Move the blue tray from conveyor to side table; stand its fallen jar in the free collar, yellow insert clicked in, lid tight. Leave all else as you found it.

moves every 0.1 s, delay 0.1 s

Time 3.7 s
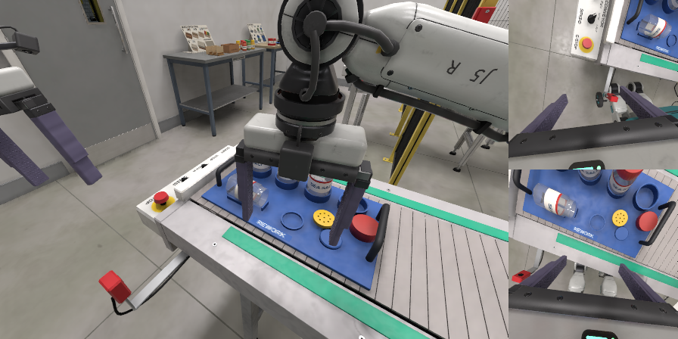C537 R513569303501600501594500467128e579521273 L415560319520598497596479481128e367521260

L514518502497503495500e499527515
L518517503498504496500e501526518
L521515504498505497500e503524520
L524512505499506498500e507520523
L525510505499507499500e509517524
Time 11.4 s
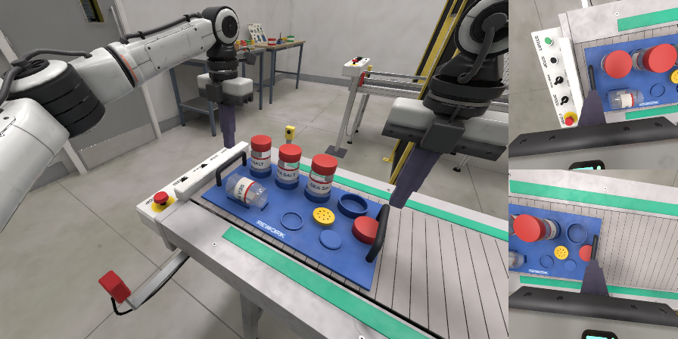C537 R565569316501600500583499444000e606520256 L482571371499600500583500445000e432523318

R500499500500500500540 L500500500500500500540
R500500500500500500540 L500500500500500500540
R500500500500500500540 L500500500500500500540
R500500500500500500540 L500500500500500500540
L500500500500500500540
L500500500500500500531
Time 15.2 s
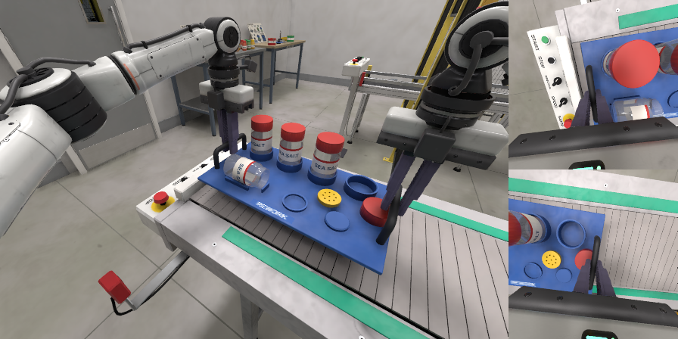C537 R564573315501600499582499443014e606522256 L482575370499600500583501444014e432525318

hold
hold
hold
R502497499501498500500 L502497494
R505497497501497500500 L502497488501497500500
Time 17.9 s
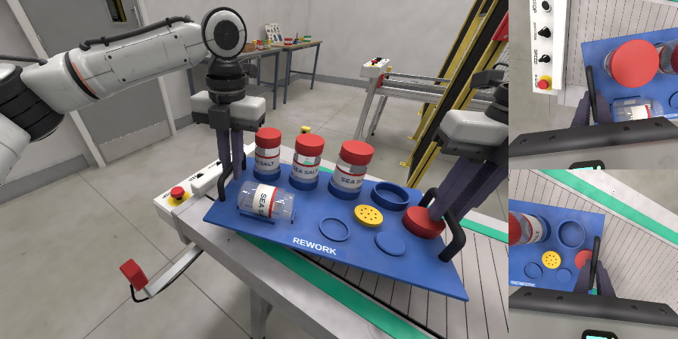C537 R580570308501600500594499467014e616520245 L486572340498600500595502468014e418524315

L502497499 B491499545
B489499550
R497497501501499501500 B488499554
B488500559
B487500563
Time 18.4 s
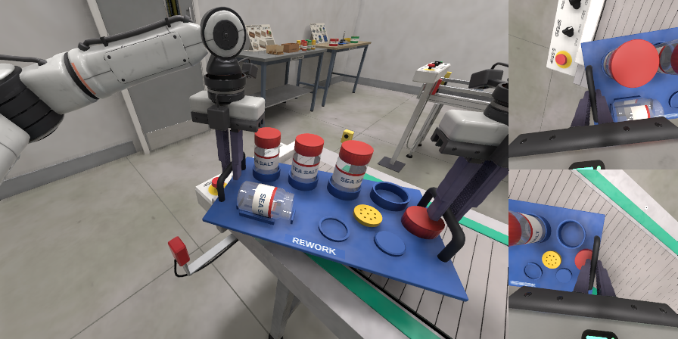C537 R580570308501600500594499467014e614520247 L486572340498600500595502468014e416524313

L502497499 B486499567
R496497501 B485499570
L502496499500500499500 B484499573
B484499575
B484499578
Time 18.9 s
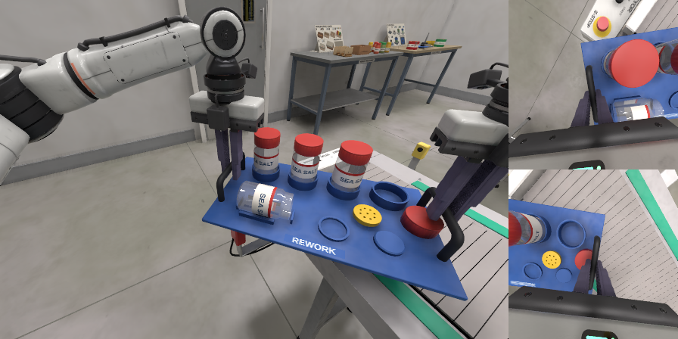C537 R580570308501600499594499467014e615520245 L486572340498600500595502468014e418524315

B483498580
B482498581
B482499582
B483499583
B483499583
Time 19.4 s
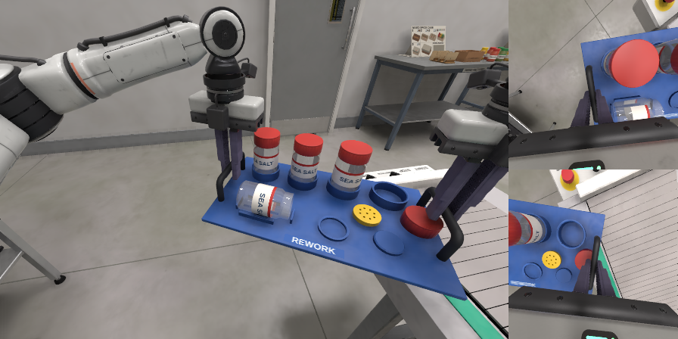C537 R580570309501600499594499467014e615520245 L486572340498600500595502468014e418524315

B483499583
B483498582
B483498581
B483499579
B483499577
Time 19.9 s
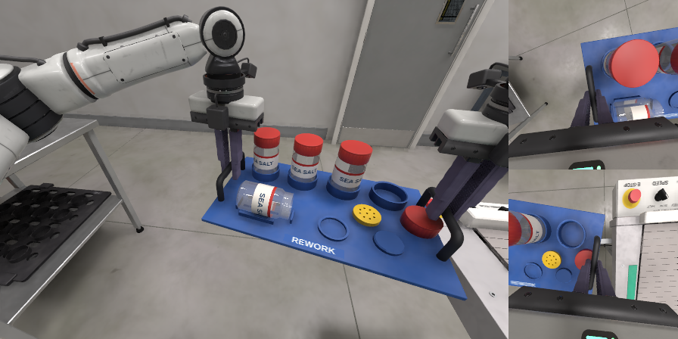C537 R580570309501600499594499467014e615520245 L486572340498600500595501468014e418524315

B484499575
B485499573
B486499570
B486499566
R498497500 B487499561
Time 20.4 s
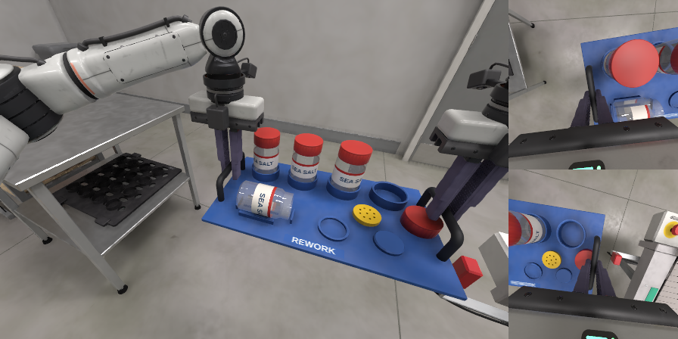C537 R580570309501600499594499467014e615520245 L486572340498600500595501468014e418524315

L504497498 B488500557
B489500553
L503497499 B489500549
B490499544
B492499538
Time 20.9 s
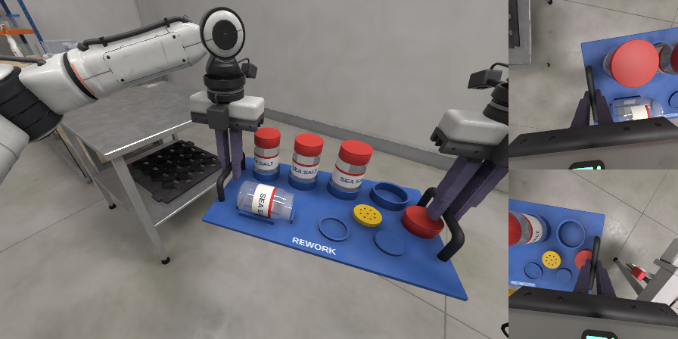C537 R580570308501600499594499467014e616520245 L486572340499600500595501468014e418524315

B493500533
R498498501 B494500528
B496500522
R498497500 B497500516
R499497500501500500500 L505497499 B498500510
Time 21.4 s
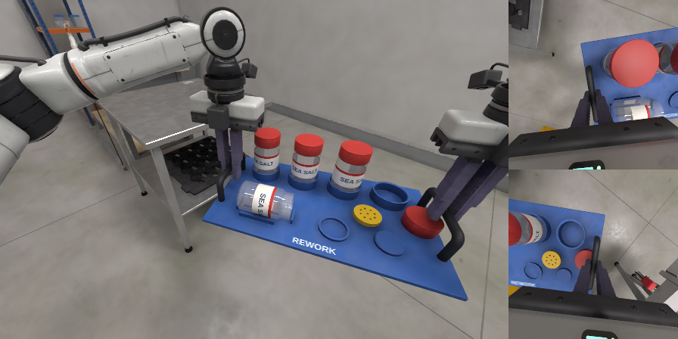C537 R580570308501600500594499467014e616520245 L486572340498600500595501468014e418524315

R498497500
hold
L503497499
hold
hold
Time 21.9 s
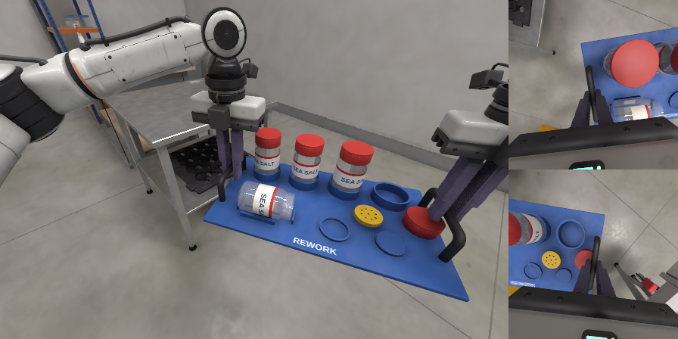C537 R580570308501600499594498467014e616520245 L487572340498600500595501468014e418524315

R500500500500500500500 L500500500500500500500 B501500500
B506500501
L500498500 B512500502
B519500503
B526500504
R500496500 L500497500 B533500505
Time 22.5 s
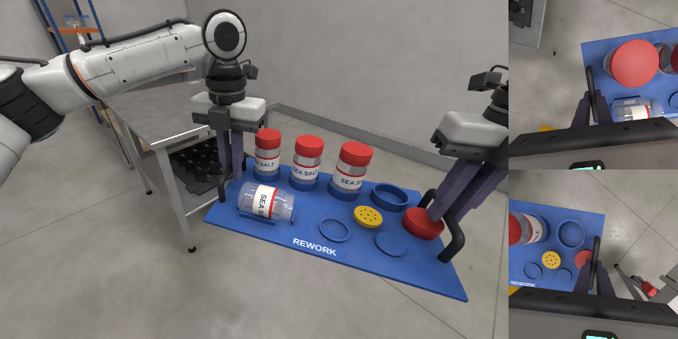C537 R580571308501600499594499467014e616521245 L487573340498600500595502468014e419524315

R500497500 B539500506
B544500507
B549501508
B553501508
B557500509
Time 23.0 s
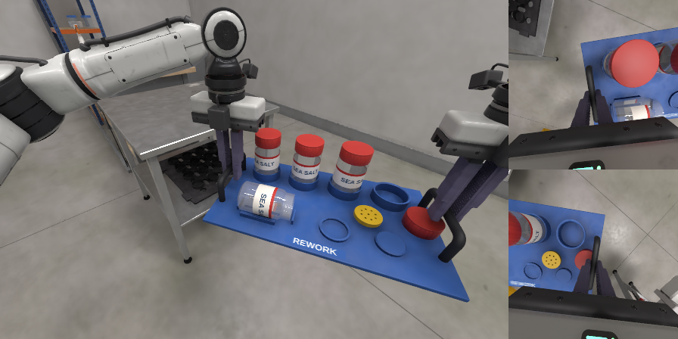C537 R580570308501600499594498467014e616520245 L486572339498600500595501468014e418524315

B561500510
B565501510
B567501510
L500498500 B569501511
B570501512
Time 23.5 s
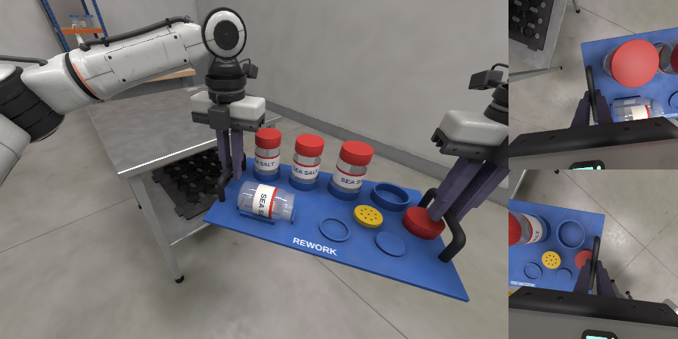C537 R580570308501600499594498467014e616520245 L487572339498600499595501468014e419524315

B570501511
B570500511
B569500511
B568501511
B566501510
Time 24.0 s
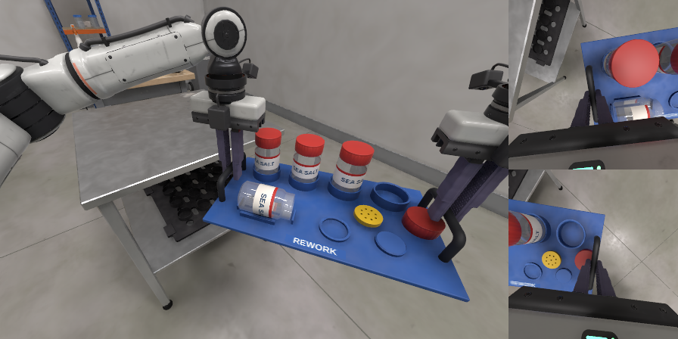C537 R580570308501600499594498467014e617520249 L487572339498600499595501468014e419524319

B563501510
B560500509
B556500509
B551500508
B546501507
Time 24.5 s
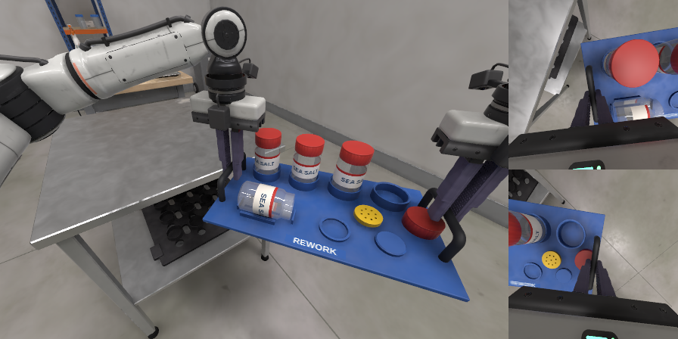C537 R580570308501600499594498467014e616520245 L486572339498600499595502468014e419524315

B541501507
B535500506
B529500504
B523500503
B516500503
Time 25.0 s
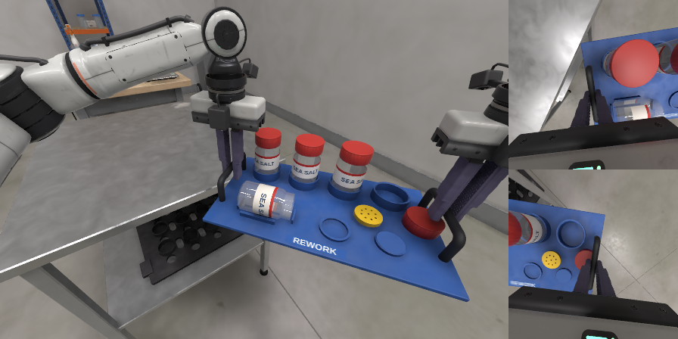C537 R580570308501600499594498467014e616520245 L486572339498600499595502468014e419524315

B509500502
B504500502
B503500506
B506500515
B511500526
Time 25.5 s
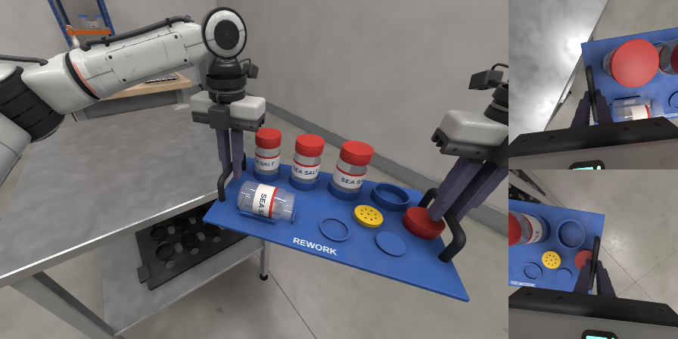C537 R580570308501600499594499467014e616520245 L487572339498600500595502468014e419524315

R499498501 B516500535
L499498500 B520501543
L499498500 B523501551
B526501559
R499498500 B529502565
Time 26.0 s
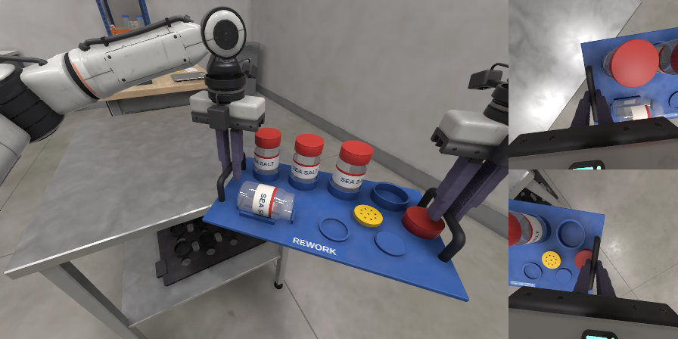C537 R580570308501600499594499467014e616520245 L486572339498600500595502468014e418524315

B531502570
L499499500 B532502573
B533502576
R500498500 B534503578
B534503578
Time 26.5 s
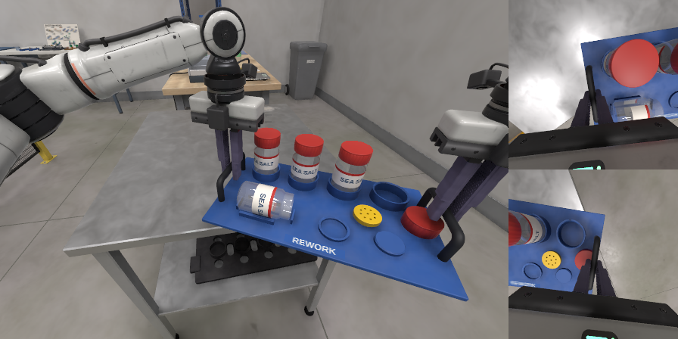C537 R580570308501600499594498467014e615520245 L486572340498600499595501468014e418524315

R499498500 B534503577
B533502574
B531502571
B529502567
B526502561
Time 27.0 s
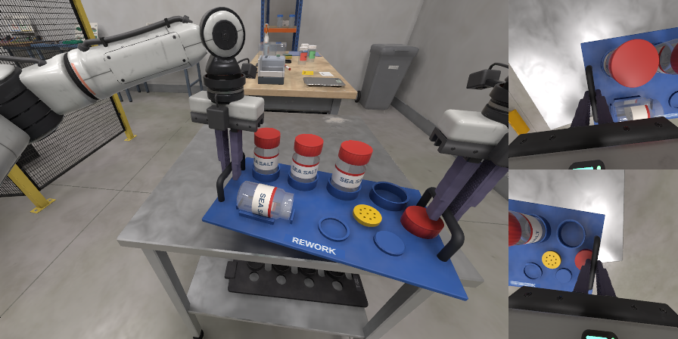C537 R580570308501600499594498467014e615520245 L486572339498600499595501468014e418524315

R500498499 B523501554
B520501547
B517500539
B513500530
R501498499 L501497499 B509500520
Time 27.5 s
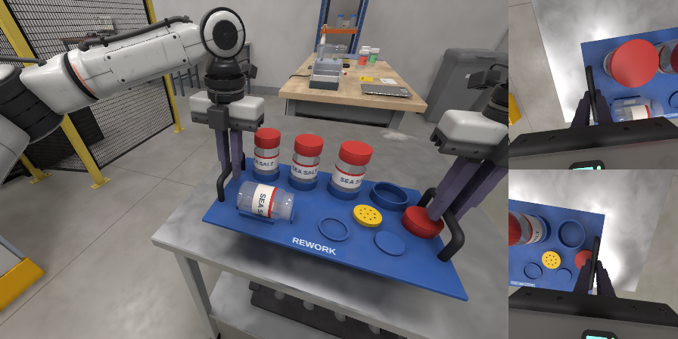C537 R580570308501600499594498467014e615520245 L486572339498600499595501468014e418524315

L501497499 B505500510
R501498498
L501498499
hold
hold
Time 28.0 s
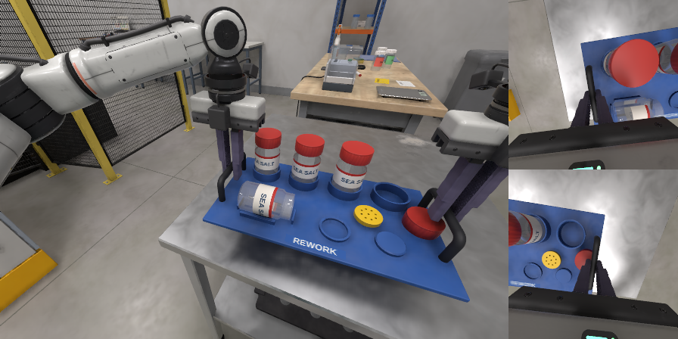C537 R580570308501600499594499467014e616520245 L487572339498600500595502468014e419524315

hold
R499503498500501500500 L501503500500501500500
R498509497 L501509502
R498516496500502500500 L502516503500502500500
R498520495501503500500 L502521503500503500500
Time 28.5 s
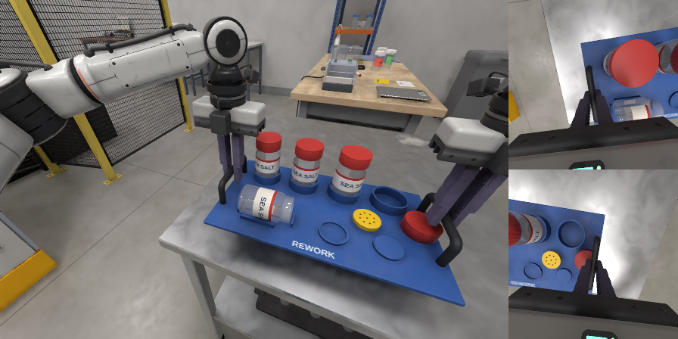C537 R580574307501600499594498465014e616521245 L487576340498600499594501466014e419526315

R499522496 L502523502
R499521498500501500500 L501521501500501500500
R500517499 L500517500
R500512499 L500512499
R500508499 L500508499
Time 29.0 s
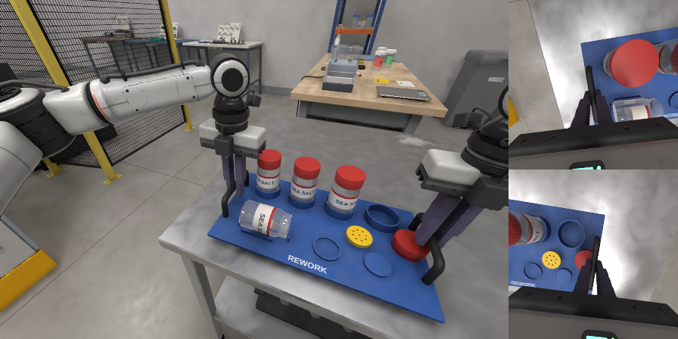C537 R580585306501600499593498463014e619527243 L487588341498600499593501464014e418531316

R499506500 L500506500
hold
R499500500
hold
hold
R499499500
R499499500499500500532 L500501500499500500532
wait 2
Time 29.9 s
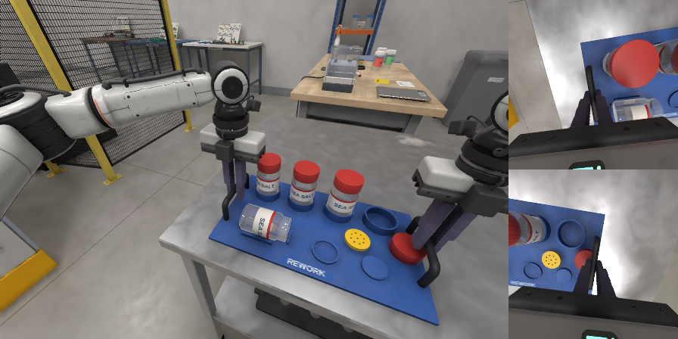C537 R580588306502600499593498463014e619528243 L488590341499600500593501464014e418533317

hold
hold
hold
R500499500 L500498500
R500492499 L500493500
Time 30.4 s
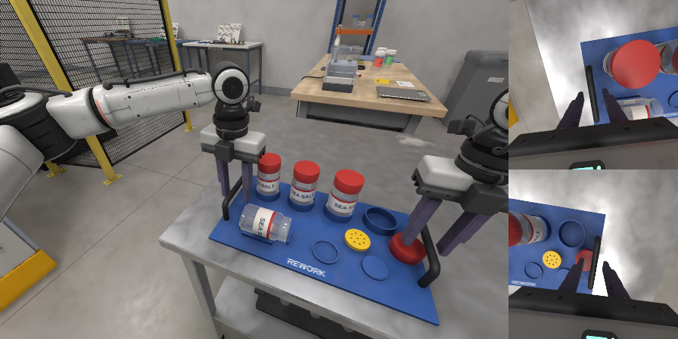C537 R580587306502600499593498463046e619528244 L488590341499600499593501464046e418533317

R499481499500501501532 L501486500
R494469498500504502500 L500476500e503486499
R486464497499507504500 L498469502500500500524
R474477499496515508500e491489509 L492468504
R465494503494522511500e492497510 L487472506
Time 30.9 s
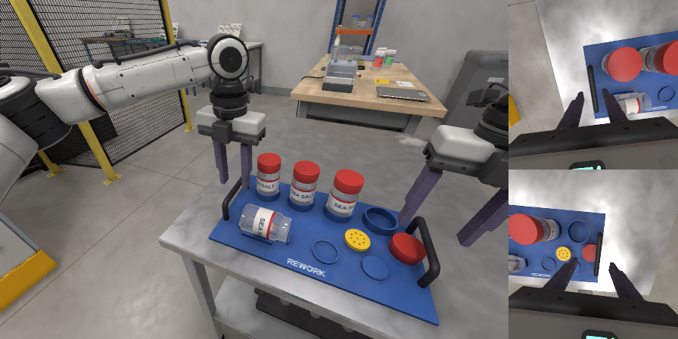C537 R575574305496600498589502454078e617523244 L487578342499600499593501463046e419528316

R462503505494525513500e495505509 L486481506
R461505505495525514500e498508506 L489490504
R462506506495525514500e499510505 L494496503
R461507507495525514500e500509503
R461506507494526514500
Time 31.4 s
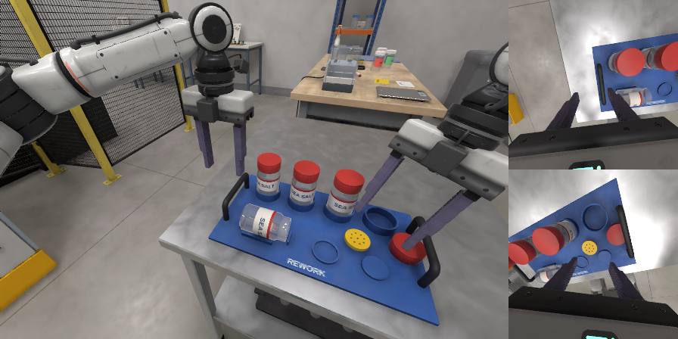C537 R556575307473596495560513421078e615525249 L482571344499600499593501464070e416525315

R461503506494526514500
R461503506495525514500
R463502508495525514500
R463502509495525514500
R463501509495525513500
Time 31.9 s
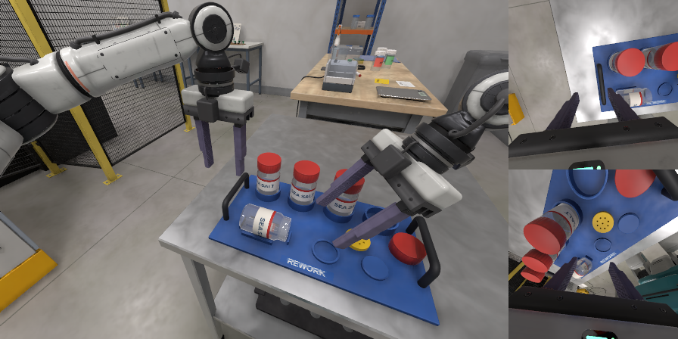C537 R532578311446584506506511401078e615530249 L481571344499600499593501464070e416525315

R466501508495525513500
R469500507496523512500e502497497
R477500505497517509500e500495499
R484499504498511506500
R492502503500506504500
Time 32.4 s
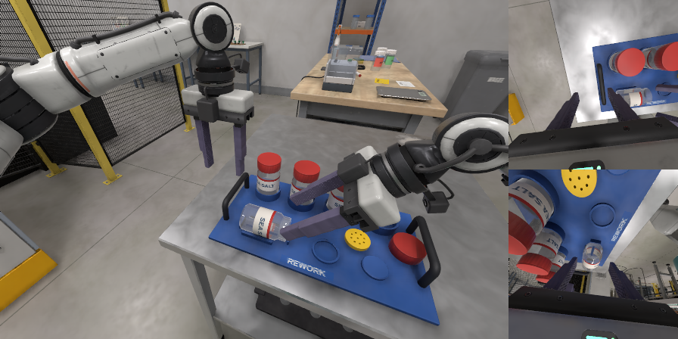C537 R516578314436574522467500406078e615530250 L482571344499600499593501464070e416524315

R497504501
R500504500500500500500
hold
hold
hold
R494508502
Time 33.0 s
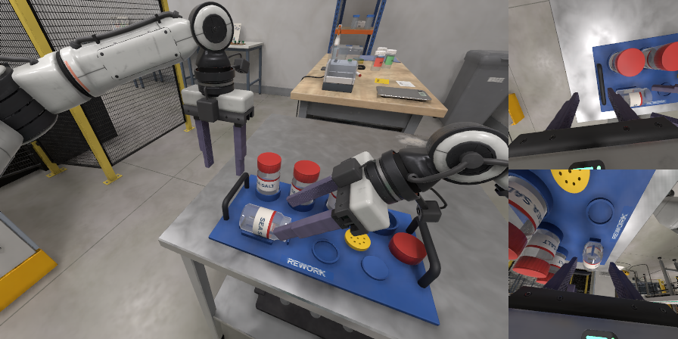C537 R514580315435572525462499407078e615531250 L482571344499600499593501464070e416524315

R488515505
R485519507
R484519507
R486516506
R490512505500500500460
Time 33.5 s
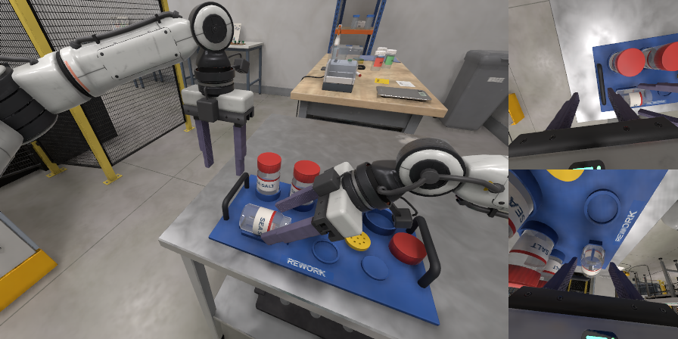C537 R508587317435572525463498407078e611534255 L481571344499600499593501464070e416524315

R494506503501500500460
R498502501501500500460
hold
R500500500500500500460
R500500500500500500460
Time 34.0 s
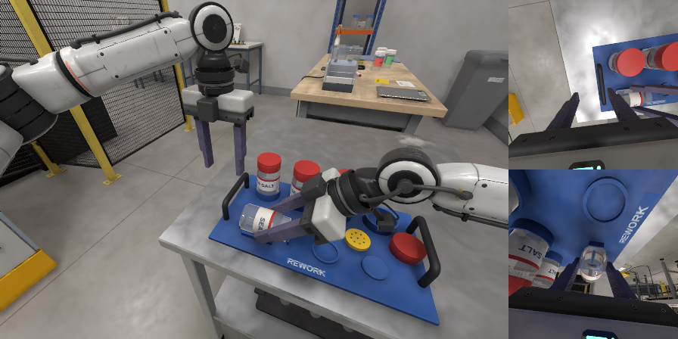C537 R505591319435572525463499407057e608535258 L482571344499600499593501464070e416524315

R500498500500500500490
R501491500500500500490
R502482499500500499490
R507473498502496495500
R514470498504492490500
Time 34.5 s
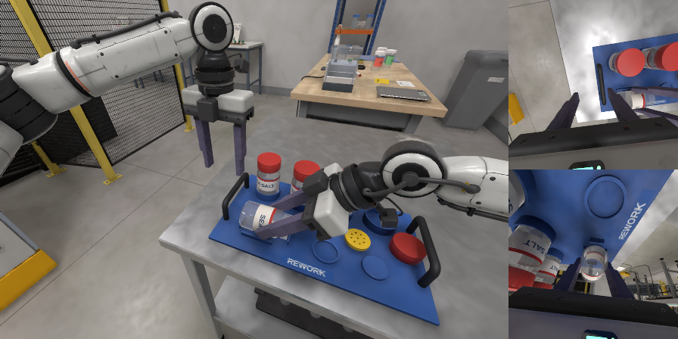C537 R505587319436572525463499407057e609533257 L482571344499600499593501464070e416524315

R521480496506487484500
R526493493508484479500
R529499492509483478500
R530500492509483478500e497480496
R531499492509483478500e497478494
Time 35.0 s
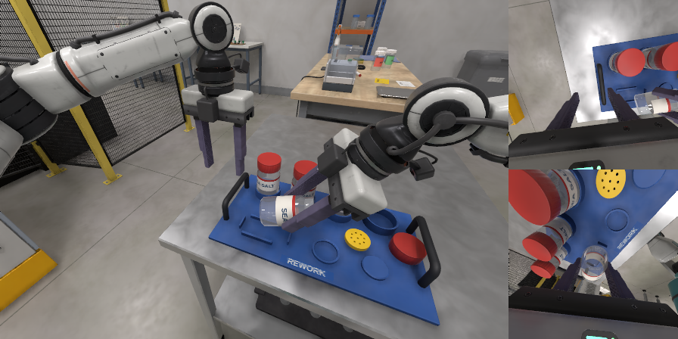C537 R518578316455586522490520402057e608522256 L482571344499600499593501464070e416524315

R531497491509483477500
R530497492509483477500
R529497494508483478500
R529497494508483478500
R529496494509483477500
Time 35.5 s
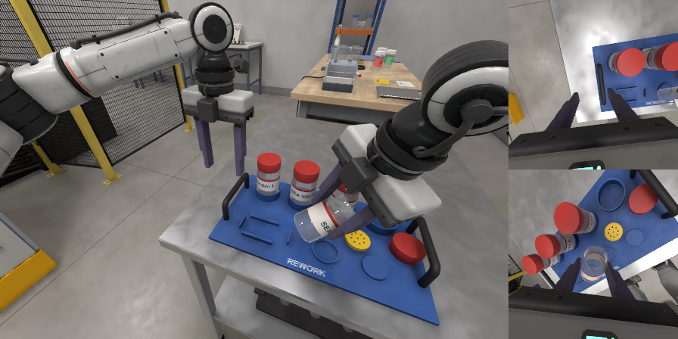C537 R535576312486595529533532411057e607512252 L482571344499600499593501464070e416525315

R529496494509483477500
R529496494509483478500
R529495495509483478500e504488486
R528495496509483478500e504489486
R528495496508483478500e506493486
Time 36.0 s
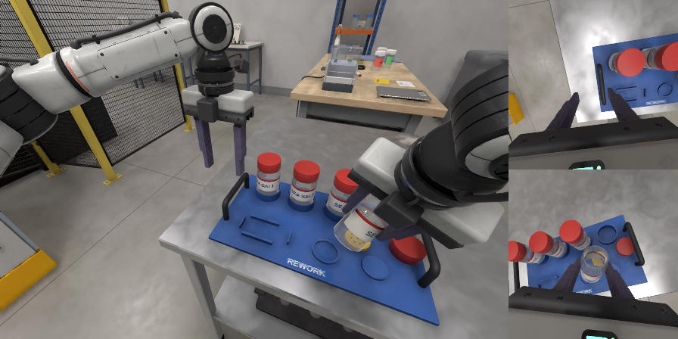C537 R551574309514588546573523435057e608506245 L481571344499600499593501464070e416525315

R528495499508484479500e508496485
R528496510507487482500
R527498523506490486500
R523502532503494492500
R518505535
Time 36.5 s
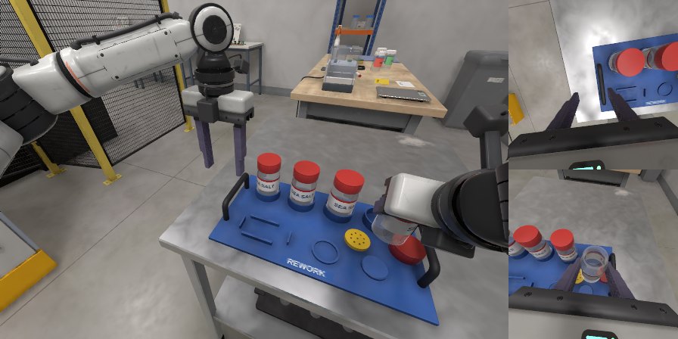C537 R565572312527573562591502459057e613505239 L482571344499600499593501464070e416525315

R512507527
R507507517
R503506508
R501504502
R500504500
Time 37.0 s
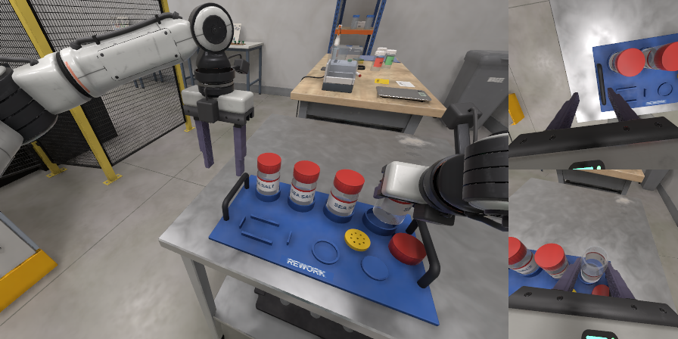C537 R572575326528571565592498462057e614510241 L481571344499600499593501464070e416525315

R500504500
hold
hold
hold
R499503503
R498506505
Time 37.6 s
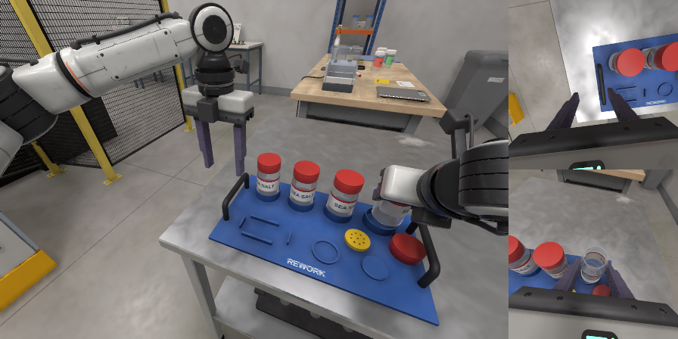C537 R573576326528571565592498462057e614510242 L482571344499600499593501464070e416525315

R498511504
R498515501
R499515499e499504504
R499513498e499503503
R499507499e501502501
